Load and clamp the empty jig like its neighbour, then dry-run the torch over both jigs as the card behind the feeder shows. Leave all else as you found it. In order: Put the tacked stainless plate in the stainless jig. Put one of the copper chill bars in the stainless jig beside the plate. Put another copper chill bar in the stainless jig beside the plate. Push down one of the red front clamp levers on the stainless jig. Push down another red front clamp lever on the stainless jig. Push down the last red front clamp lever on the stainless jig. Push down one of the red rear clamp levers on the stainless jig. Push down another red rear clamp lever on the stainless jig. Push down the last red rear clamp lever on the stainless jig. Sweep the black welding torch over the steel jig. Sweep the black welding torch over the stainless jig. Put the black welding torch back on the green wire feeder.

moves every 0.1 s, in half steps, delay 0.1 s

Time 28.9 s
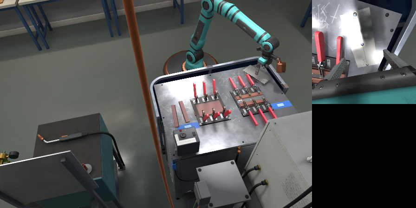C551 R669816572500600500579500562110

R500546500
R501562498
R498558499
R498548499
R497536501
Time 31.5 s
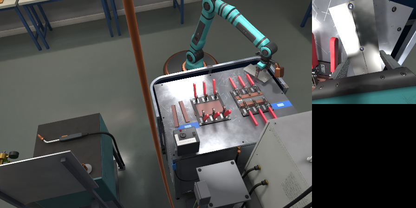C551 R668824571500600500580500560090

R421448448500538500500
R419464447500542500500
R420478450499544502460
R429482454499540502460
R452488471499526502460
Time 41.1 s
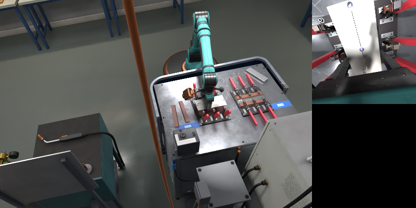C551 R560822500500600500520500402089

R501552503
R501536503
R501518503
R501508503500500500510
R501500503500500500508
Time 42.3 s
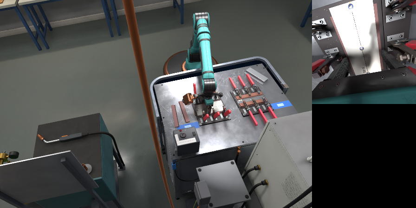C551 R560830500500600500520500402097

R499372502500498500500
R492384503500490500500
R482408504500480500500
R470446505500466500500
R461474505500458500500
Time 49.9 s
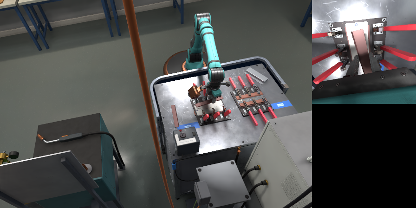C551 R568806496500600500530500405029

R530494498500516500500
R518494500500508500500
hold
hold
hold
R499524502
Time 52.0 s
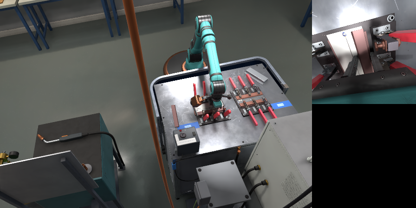C551 R573832495500600500520500402037

R502466501
R502432501
R501394503
R500376504
R494374504500496500500
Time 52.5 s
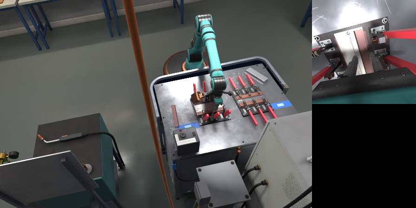C551 R573820494500600500520500402037

R484386501500490500500
R465424502500478500500
R447462502500466500500
R434492502500458500500
R428502501500454500500
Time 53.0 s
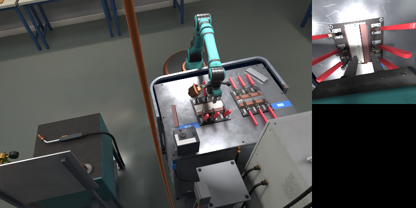C551 R566803495500600500534500406037

R427506503500454500500
R427506503500454500500
R427506503500454500500
R427508503498454499500
R427510503498454499500
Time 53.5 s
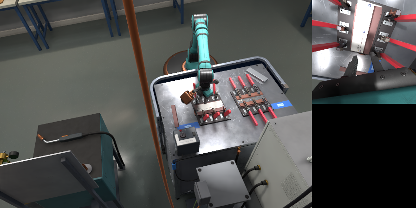C551 R550805495500600501564500423037

R427512503499454502503
R427518503499454502500
R427522503499454502504
R425526502500454500500
R425528502500454500500
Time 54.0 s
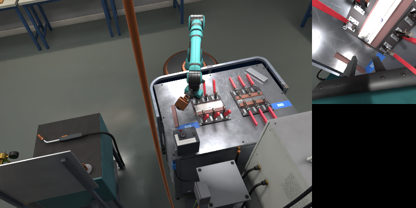C551 R534809495500600500586500450043

R425530502500454500500
R427530503500454500504
R427530503500456500500
R427530503497456501500
R427530503497456501500
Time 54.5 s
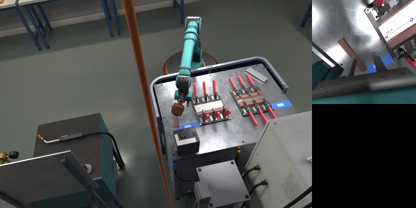C551 R518816495500600501598500482047

R431528503499456502503
R443524502500464500500
R457518500500472500500
R474508502
R489502503
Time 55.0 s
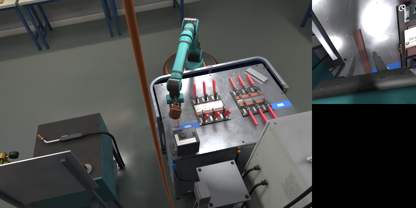C551 R505822495500600500599500510050

hold
hold
hold
R502520501
R502544501
R500558500
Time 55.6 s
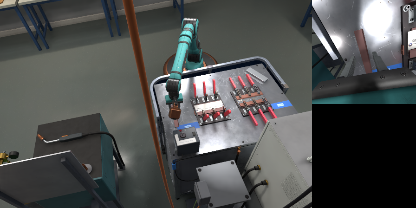C551 R504824495500600500599500511050

R500556500
R501544503
R501534503
R501520503
hold
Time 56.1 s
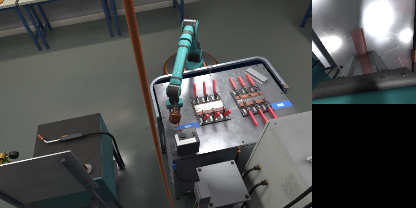C551 R504835495500600500599500511050

hold
hold
R501498503500498500460
R501498503500498500460
R501498503500500500460
R501498503500500500490
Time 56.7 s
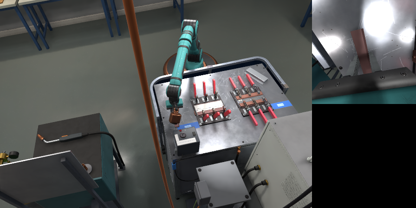C551 R504836495500600500599500512029

R501498503500500500490
R501498503500500500490
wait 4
R505468503500502500500
R513438505500506500500
R531416509500518500500
R551412515498532499500
R563418517497542501500
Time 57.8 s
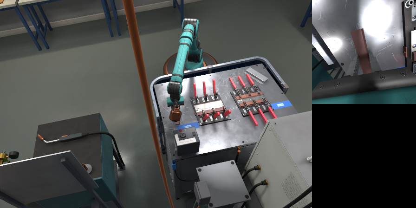C551 R507827495500600501600500505029

R569424520499546502500
R573428520500546500500
R575434521500546500500
R575444521498546499500
R575452521500548500500
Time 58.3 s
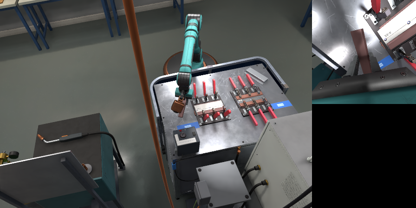C551 R524812499500600500595500468029

R573464520500548500500
R571474519500546500500
R570482521500546500500
R570486521498546499500
R571490519500546500500
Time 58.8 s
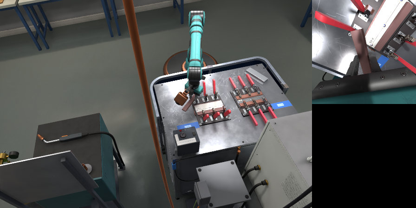C551 R538807503500600500579500439029

R573490520500546500500
R573490520500546500500
R572490521500546500500
R572492521500546500500
R573492520500546500500
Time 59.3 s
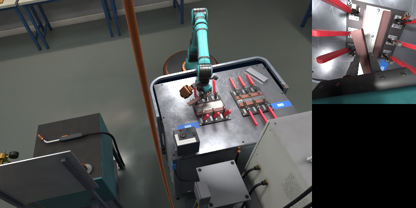C551 R553806506500600500553500415029

R573492520499546502500
R569490520499542502500
R557492516500534500500
R541492512500526500500
R523494507
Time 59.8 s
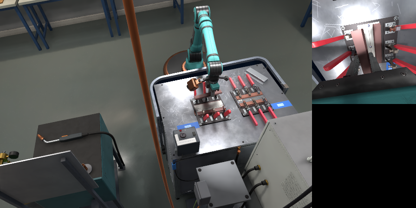C551 R568805510500600500524500403029

hold
hold
hold
R499526502
R500556500
R500590500
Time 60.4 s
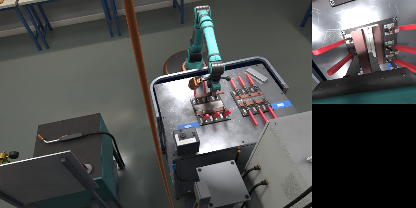C551 R570806510500600500520500402029

R500602500
R500594504
R500574504
R500550504
R501534503
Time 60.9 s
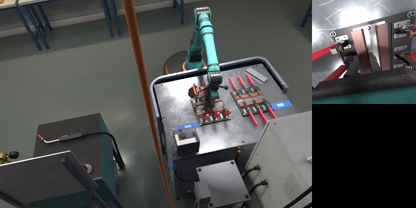C551 R570827510500600500520500402029

R501518503
R501506503500500500510
R501498503500500500508
hold
hold
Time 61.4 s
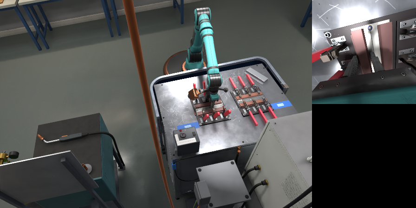C551 R570832510500600500520500402037

hold
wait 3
R501466503
R501430503
R501390503
R495376504498500499488
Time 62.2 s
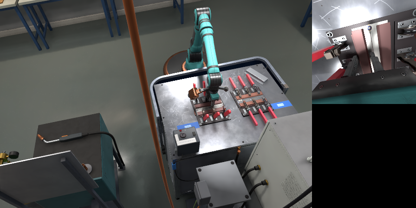C551 R570828510500600501520501402037

R468390515
R434420531500500500484
R402454546
R387478554500500500490
R389496562
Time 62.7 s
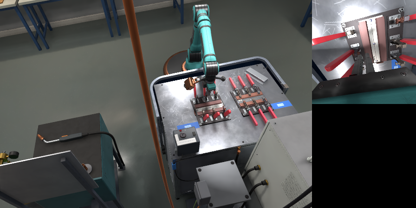C551 R561808514500600500520500402009

R403510571
R433522582
R459536589
R476552586
R482566579
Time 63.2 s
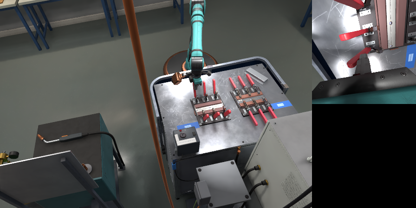C551 R542810529501600500520499402000

R487572561
R491568543
R496544525
R502516510
R512482486
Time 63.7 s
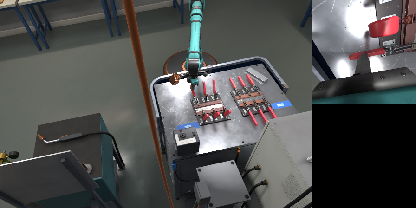C551 R539825541501600500520500402000

R525456461
R537434438
R547420425
R563420429
R577430443
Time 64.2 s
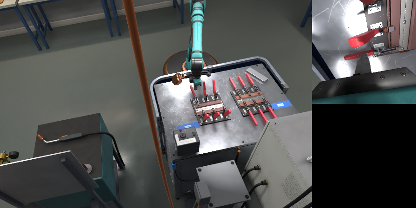C551 R545816532500600500520500402000

R578458484
R569488527
R539516565
R510534582
R491554583
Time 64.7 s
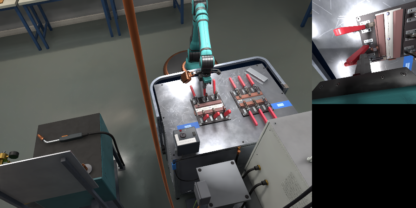C551 R559809530500600500520500402000

R487566574
R490570558
R492566541
R496542525
R500516509
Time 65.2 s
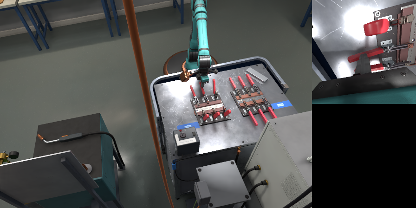C551 R557823544501600500520500402000

R510482485
R523456460
R537434436
R548420424
R564420427
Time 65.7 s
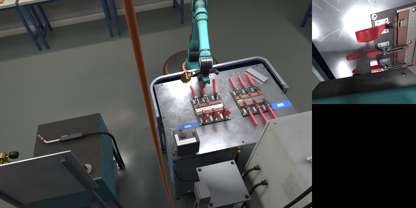C551 R560820539500600500520500402000

R578428445
R582458486500500500500
R571488528
R541518564
R512536582
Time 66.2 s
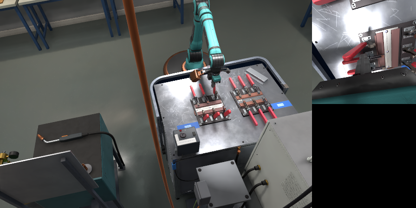C551 R574808530500600500520500402000

R491554583
R487566574
R489570557
R492564541
R496544525
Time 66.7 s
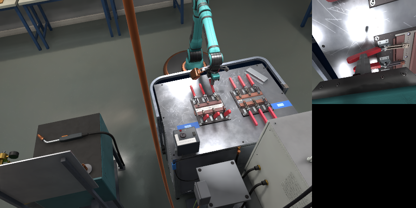C551 R575820546500600500520500402000

hold
hold
hold
hold
R506476480
R509450455
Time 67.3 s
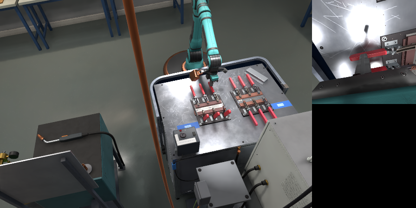C551 R574825549500600500520500402000

R516424430
R518414413
R511414400499500502500
R499426392
R477450383497500505500
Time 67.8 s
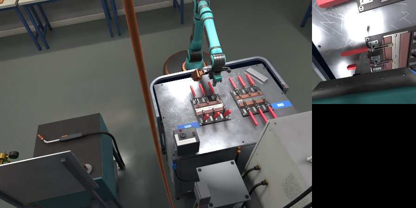C551 R577811534500600500520500402000

R460474376498500508500
R449492372497500510500
R444498372497500510500
R442498373496500512500
R442498373496502512500
